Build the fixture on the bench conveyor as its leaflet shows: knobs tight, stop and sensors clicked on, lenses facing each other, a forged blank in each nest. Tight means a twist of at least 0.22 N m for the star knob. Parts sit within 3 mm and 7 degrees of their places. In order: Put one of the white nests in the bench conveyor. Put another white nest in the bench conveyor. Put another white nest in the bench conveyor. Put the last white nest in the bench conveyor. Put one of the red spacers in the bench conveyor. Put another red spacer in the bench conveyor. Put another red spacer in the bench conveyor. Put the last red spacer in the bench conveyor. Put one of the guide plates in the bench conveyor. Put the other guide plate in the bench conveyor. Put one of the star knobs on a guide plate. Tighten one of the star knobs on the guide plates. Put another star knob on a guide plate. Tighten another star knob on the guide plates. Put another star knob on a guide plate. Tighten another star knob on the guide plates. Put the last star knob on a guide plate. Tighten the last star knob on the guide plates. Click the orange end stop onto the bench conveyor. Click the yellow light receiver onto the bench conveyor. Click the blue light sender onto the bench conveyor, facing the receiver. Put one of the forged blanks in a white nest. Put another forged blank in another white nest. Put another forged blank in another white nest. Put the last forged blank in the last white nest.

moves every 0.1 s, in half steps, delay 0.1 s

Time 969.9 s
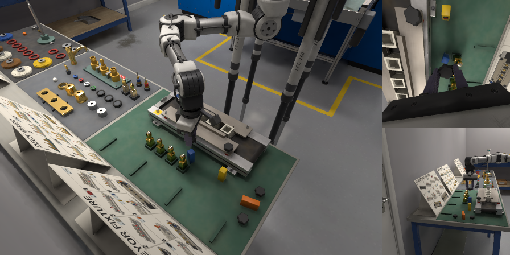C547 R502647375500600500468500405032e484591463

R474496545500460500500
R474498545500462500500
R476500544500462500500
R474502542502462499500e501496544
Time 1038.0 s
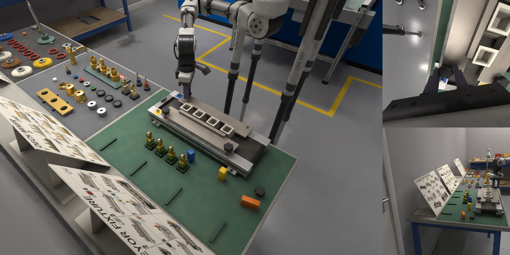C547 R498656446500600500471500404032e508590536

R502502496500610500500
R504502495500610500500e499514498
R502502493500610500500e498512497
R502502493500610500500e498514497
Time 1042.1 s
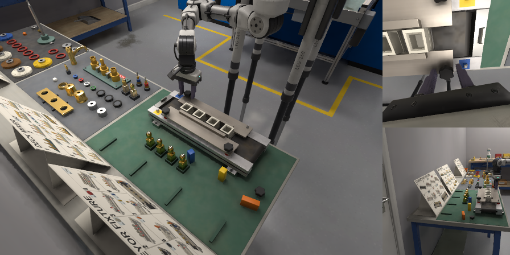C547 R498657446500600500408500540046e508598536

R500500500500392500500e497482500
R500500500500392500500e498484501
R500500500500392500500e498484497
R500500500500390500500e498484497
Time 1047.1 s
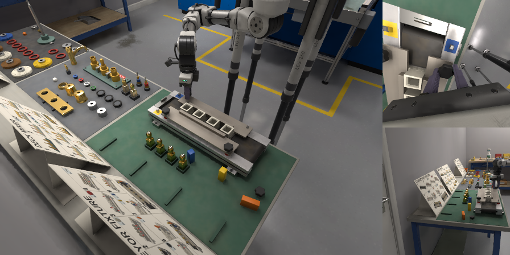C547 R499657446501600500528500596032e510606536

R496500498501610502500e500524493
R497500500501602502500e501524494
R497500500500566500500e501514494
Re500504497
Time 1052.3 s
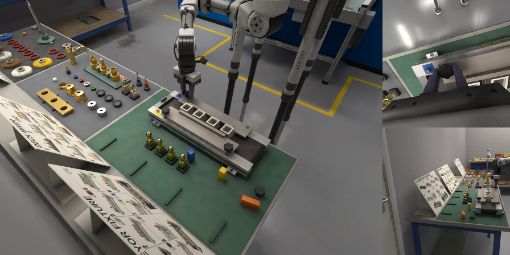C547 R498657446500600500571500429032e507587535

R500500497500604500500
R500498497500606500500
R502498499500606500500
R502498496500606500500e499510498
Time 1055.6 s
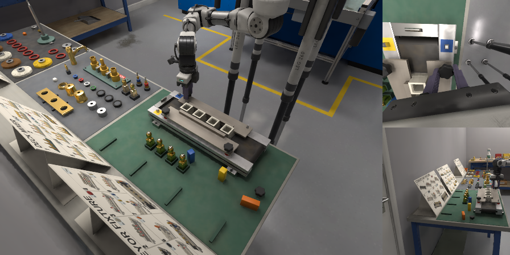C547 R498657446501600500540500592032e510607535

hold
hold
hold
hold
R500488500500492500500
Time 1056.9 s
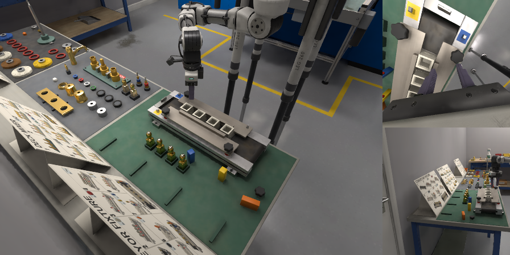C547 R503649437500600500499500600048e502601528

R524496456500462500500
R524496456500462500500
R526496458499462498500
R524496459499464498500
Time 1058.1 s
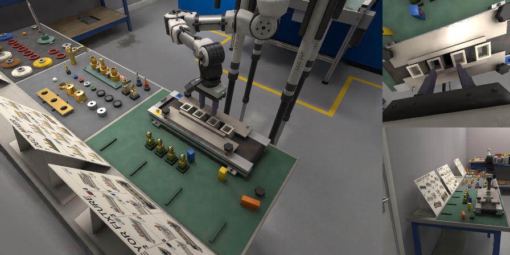C547 R519647408500600500424500565048e486599493

R532502450500464500500
R531504449500464500500e493492432
R530506450500462500500
R528506451500462500500
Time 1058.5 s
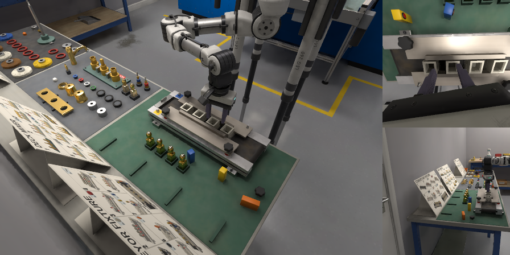C547 R526647397500600501409500542048e484598479

R530504450500462500500
R531504449500462500500
R534504449497462500500
R534504449497462500500
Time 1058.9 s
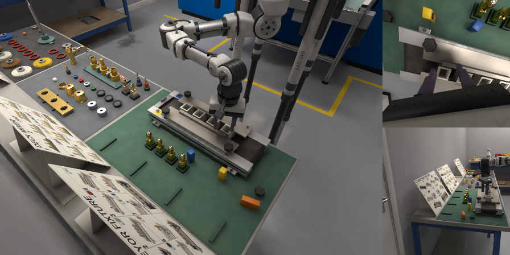C547 R532648387500600501401500515048e484598464

R531504449500462500500e512494436
R530506450500464500500e514492436
R530506450500464500500e515496441
R531506449500462500500e518498441
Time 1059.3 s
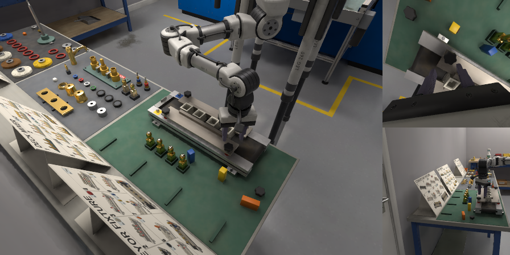C547 R539650376500600501401500487048e486597451

R532504446500462500500e521496441
R532504446499462498500
R531504449497462500500
R531504449498462501500
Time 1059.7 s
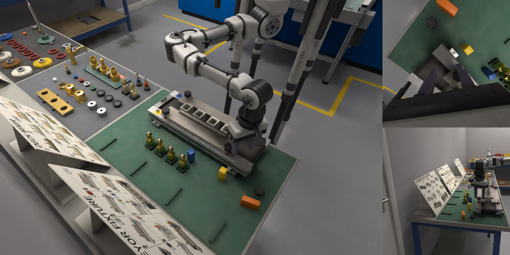C547 R546650364500600501409501459048e491596438

R530504447500462500500
R531504449500462500500
R531504451498464501500e529494453
R531508451498464501500e530494454
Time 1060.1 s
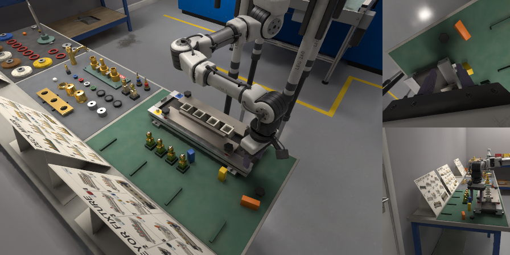C547 R553651352500600500426500433048e499596424

R531516451499462498500e532500456
R528528454499462498500
R523538457500464500500
R517548472498476501500
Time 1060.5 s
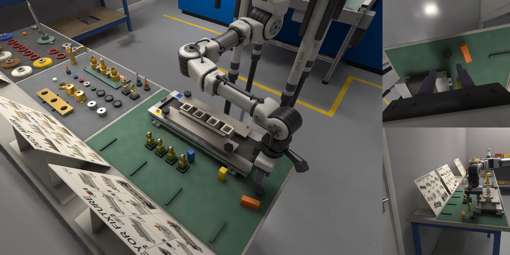C547 R559656343500600500445500417048e504597417

R510552487498488501500
R504544495
R499532498
R500518500499500498500
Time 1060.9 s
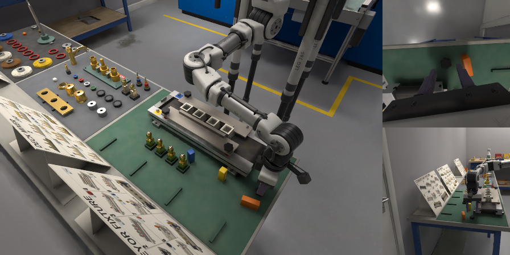C547 R560666340499600500452500412048e508602413

hold
R500500500500500500500
hold
R500500500500498500500
R500500500500492500500
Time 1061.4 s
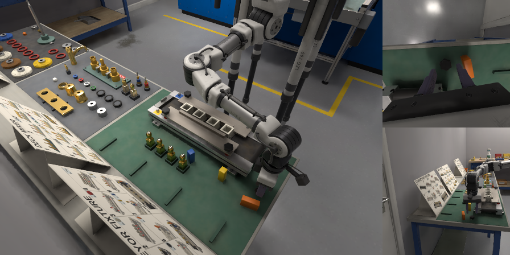C547 R560667340500600500452500412048e508603413

R500500500500486500500e500492497
R500500500500476500500e499490498
R498500501500468500500e500494500
R498502501500464500500e500496500
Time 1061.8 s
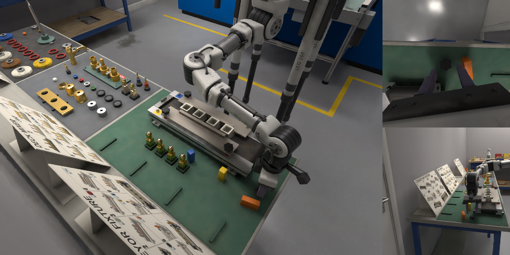C547 R560667340500600500462500408048e507602413

R500502500500464500500
R503502500500464500500
R500500500500464500500
R500502500500464500500
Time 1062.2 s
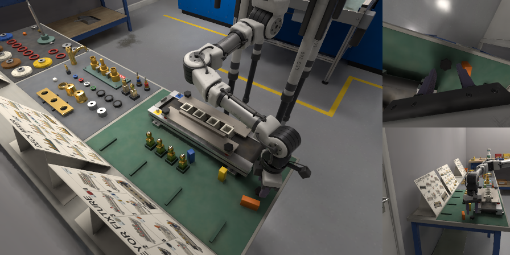C547 R560668340500600500488500401048e507602413

R498502501500464500500
R501504502500464500500
R500508500500464500500e500494500
R500510500500464500500
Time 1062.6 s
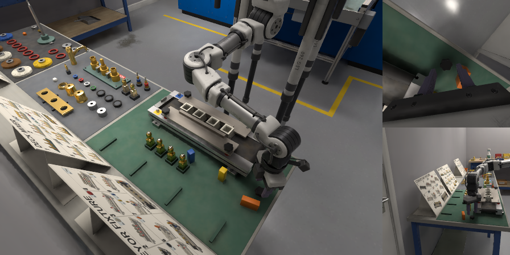C547 R560668341500600500515500401048e507602413

R500510500500464500500
R501512502500464500500
R500514500500468500500
R500522500500478500500
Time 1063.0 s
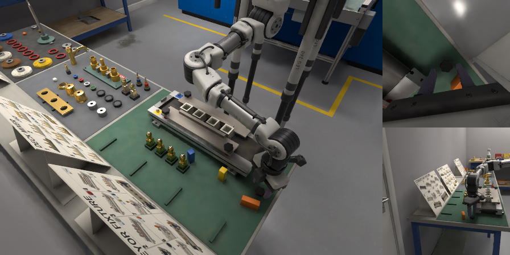C547 R560670341500600500541500409048e508601413

R500528497500490500500
R502526499
R500522500
R500512500
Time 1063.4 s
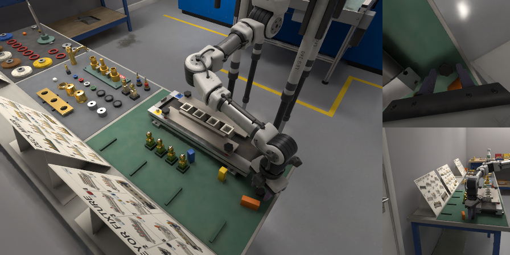C547 R560675340500600500550500413048e508604413

hold
hold
R500500500500498500460
R500500500500498500460
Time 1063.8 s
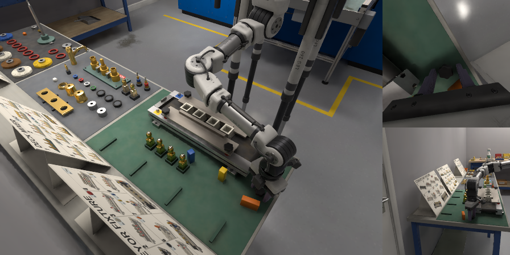C547 R560677340500600500550500413048e509605413

R500500500500500500460
R500500500500502500461
hold
hold
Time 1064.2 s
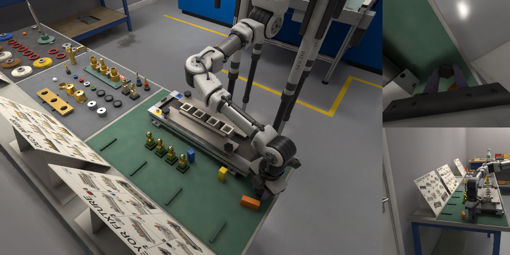C547 R560677340500600500550500413032e509605413

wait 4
R501480502e496482498
R503458500
R500432500
R500418503500496500500
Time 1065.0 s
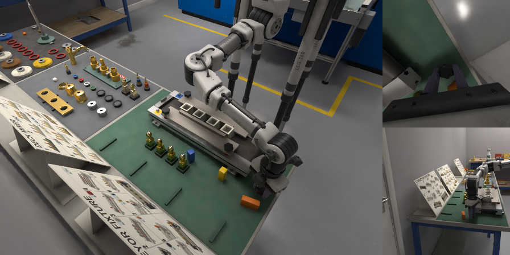C547 R561671341500600500550500413032e508600413

R497414515500484500500e486454508
R495418526500470500500e479452519
R495430536500464500500
R496448544502462499500
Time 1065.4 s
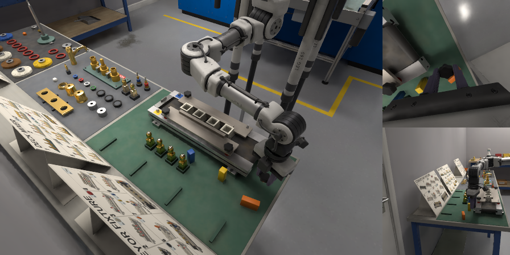C547 R560655343500600499560500420032e505593415

R496474548502460499500
R496490548501460502500
R498498550500462500500
R497498552502462499500e477494533
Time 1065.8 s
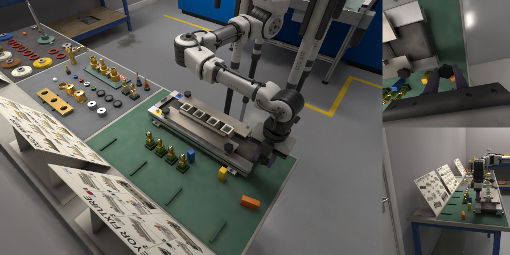C547 R559648353500600499580500440032e500590421

R497498552502462499500
R497496552500462500500
R497498552500462500500
R497498552500462500500
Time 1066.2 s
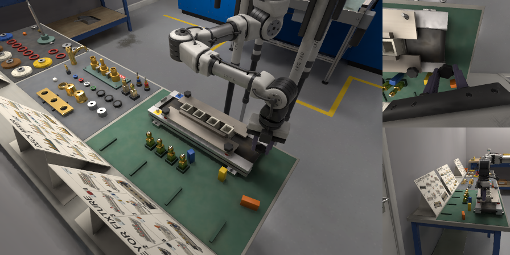C547 R559647366500600499595500469032e494590431

R496498551503462500500
R496496551503462500500e483492533
R497496552500462500500e482492536
R497498552500460500500e483496538
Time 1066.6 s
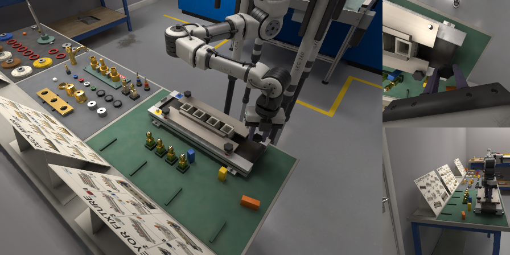C547 R558647376500600500600500493032e491589436

R499498551500460500500e485500537
R498498550502462499500e487500535
R498502550502462499500
R496506551500462500500
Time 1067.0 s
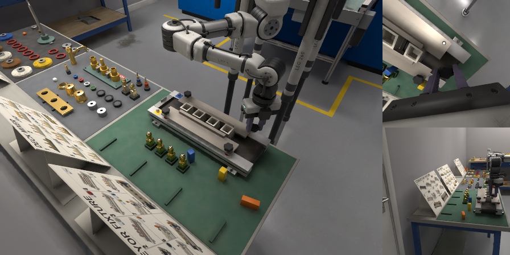C547 R557646387500600500597500523032e488589444

R496512551500462500500
R496516548500466500500
R497520530501480502500
R498522511
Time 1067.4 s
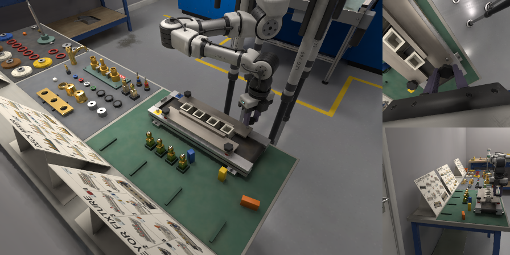C547 R557649397500600499588500548032e485591453

R501514502502498499500
hold
hold
R500502500
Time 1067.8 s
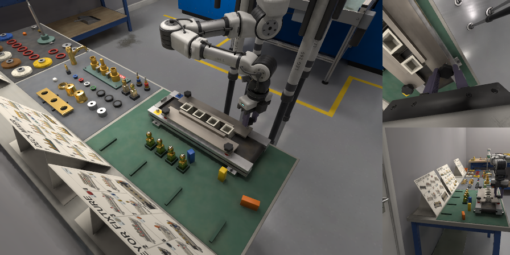C547 R557652399501600500586499551032e485592454

R501504502
R501508502
R500510503
R498510501
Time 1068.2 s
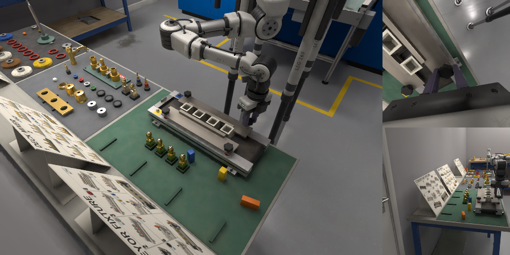C547 R557653399500600500586499551032e485593454

R500510500
R500512500
R500510500
R499508498
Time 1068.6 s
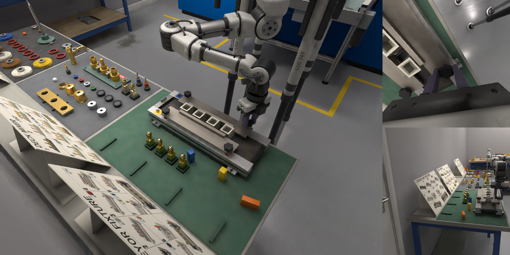C547 R557655399500600500586499551032e485594454

R499506498
hold
hold
R500504497498540501500e498500501
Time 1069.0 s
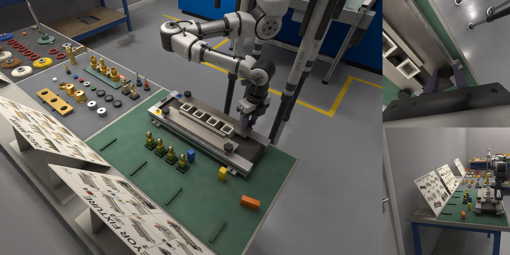C547 R557656399500600500586499551032e485594454

R499504498498580501500e502508499
R499506498500598500500e501514502
R499506498500598500500
R499506498498598501500
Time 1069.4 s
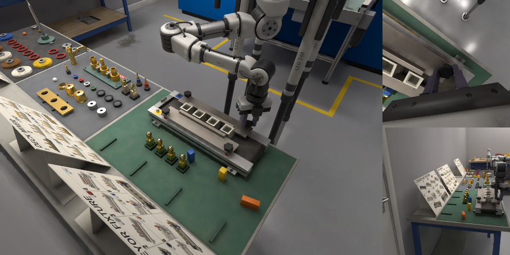C547 R557656399500600500600500508032e485596454

R497506500500600500500
R497506500500600500500
R497506500500598500500e502516503
R499506498500598500500e501514502
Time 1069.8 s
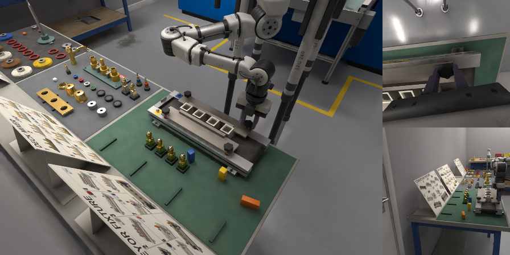C547 R557656399500600500580500440032e486600455

R499506498500598500500
R499504498500600500500
R498504501500600500500
R498504501500598500500
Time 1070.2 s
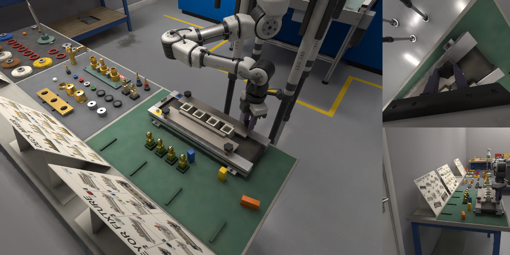C547 R557656400500600500520500402032e486604456

R497504500500598500500e504518502
R497504500500600500500e504518502
R499504498500600500500e503510500
R499502498500598500500e496482498
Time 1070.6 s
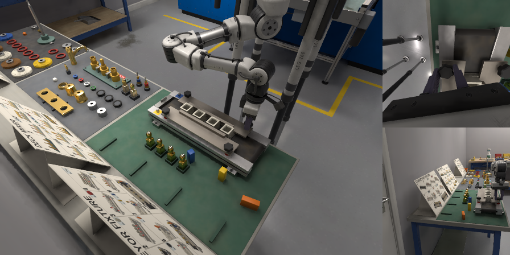C547 R557656400500600500451500413032e487608456

R499502498500598500500e496484498
R499502498500598500500e501506502
R499502498500600500500e504520502
R499502498500600500500e503510500
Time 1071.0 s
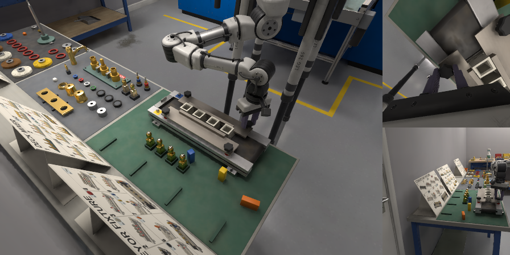C547 R557656399500600500403500476032e487608456

R499502498500598500500e496482498
R500502500500598500500e497484500
R500502500500598500500e501506502
R499502498500598500500e504520502
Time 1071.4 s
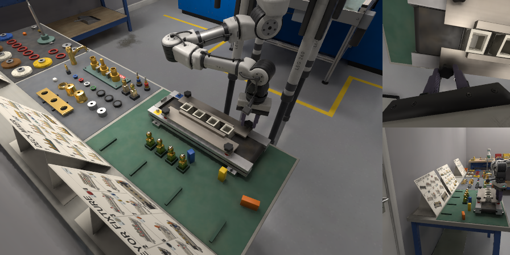C547 R557656399500600500407500538032e487606456

R500502497500598500500e502512499
R500502497500598500500e496482498
R499502498500598500500e496484501
R499502498500598500500e501504502
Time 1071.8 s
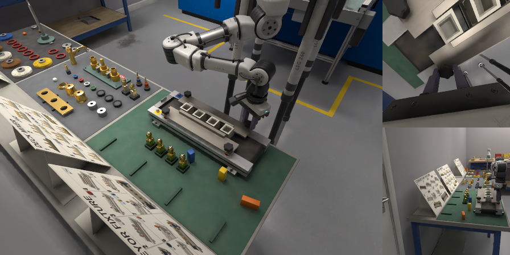C547 R557656399500600500456500590032e487607455

R498502497500592500500e504518502
R500502497500558500500e502512499
hold
hold
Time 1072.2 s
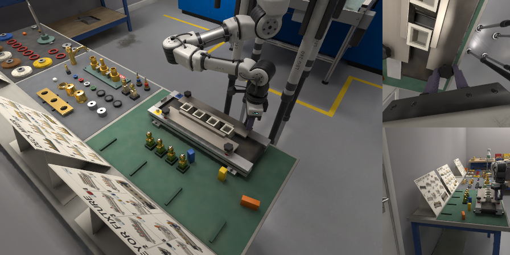C547 R557656399500600501515499599032e487608455

hold
R499502498500500500514
hold
hold
hold
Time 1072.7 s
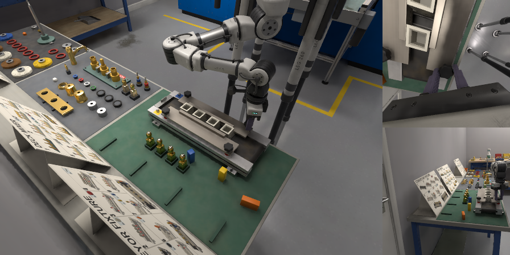C547 R557656399500600501517499599032e487608455

hold
hold
R500498500500492500500
R500498500500454500500
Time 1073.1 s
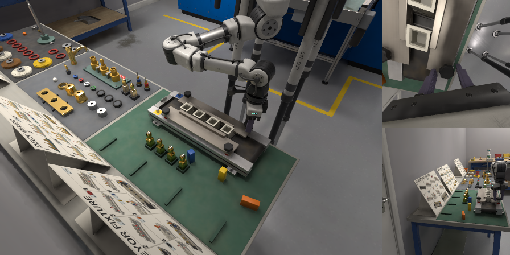C547 R557656399500600501516499599046e487608455

R500500500500414500500
R500502500500396500500e494476499
R502500499499392498500e494474499
R500500500500390500500e496476498
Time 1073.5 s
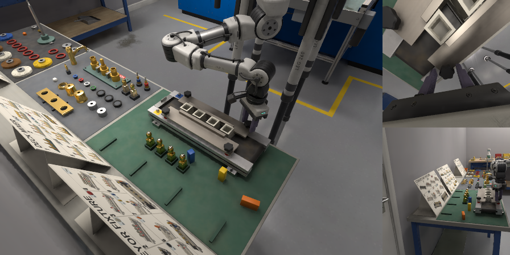C547 R557656399500600500456500590046e486605455

R500500500500390500500e497480500
R500500500500392500500e497480500
R500500500500392500500e497480500
R500500500500392500500e497480500
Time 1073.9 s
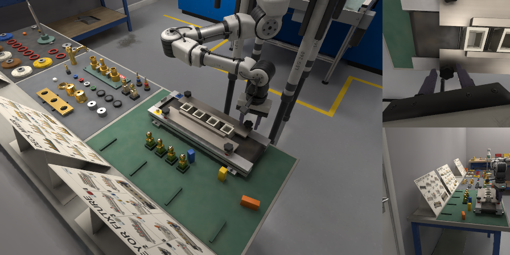C547 R557656399500600500405500530046e486600455

R500500500500392500500e499480498
R500500500500390500500e499482498
R500500500500390500500e497482500
R500500500500392500500
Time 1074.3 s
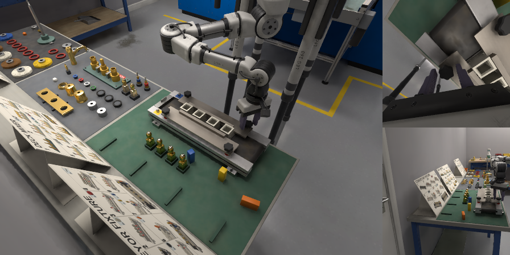C547 R557656399500600500412500452046e485596455

R498498501500392500500
R500498500500392500500
R500500500500390500500e499482498
R500500500500390500500e500480497
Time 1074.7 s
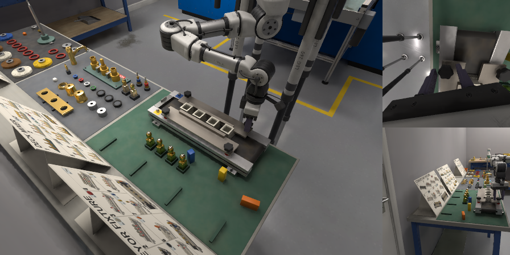C547 R557656399500600500473500404046e485593454

R500500500500392500500e499482498
R500500500500392500500
R500500500500392500500
R500500500500390500500
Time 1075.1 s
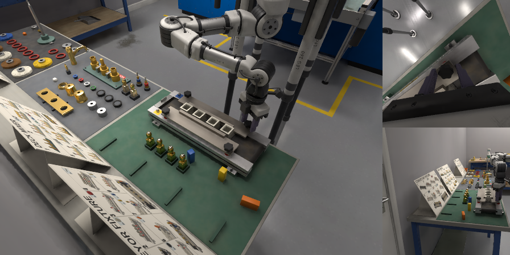C547 R557656399500600500551500414046e485590454

R500500500500390500500
R500500500500392500500
R498500501500392500500e500480500
R498500501500392500500e498480501
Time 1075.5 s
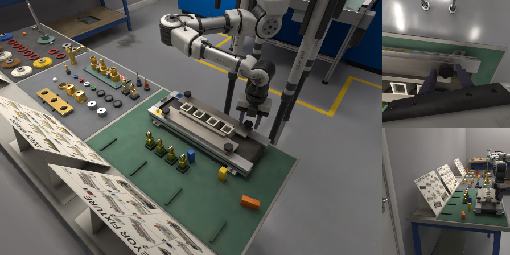C547 R557656399500600500597500477046e485588453

R498500501500398500500e498486504
R500500500499436498500
R500500500500476500500
R500498500500496500500
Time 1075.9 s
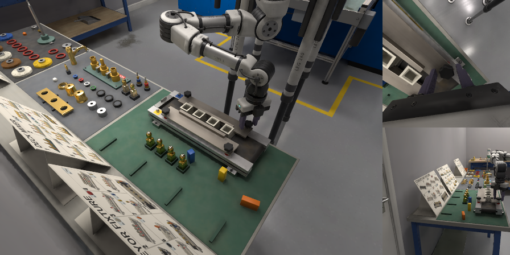C547 R556656399500600500594500535046e485585454

R500500500500500500460
R500500500500502500460
R500500500500502500460
hold
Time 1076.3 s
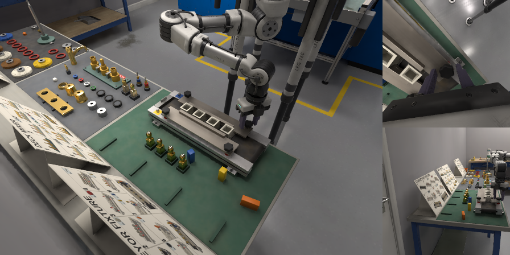C547 R556656399500600500594500535042e485585453

R500500500500500500465
hold
R499500498500506500500
R499500498500544500500
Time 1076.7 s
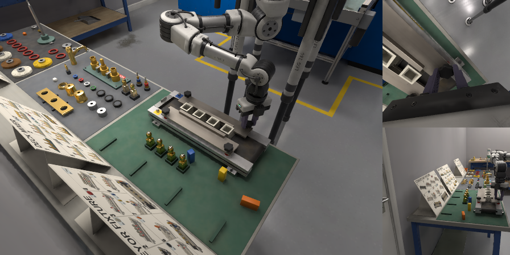C547 R557656399500600500594500535032e485585453

R499500498500586500500
R499500498500606500500e500508500
R500502500500610500500e498506501
R500502500500610500500e498510501
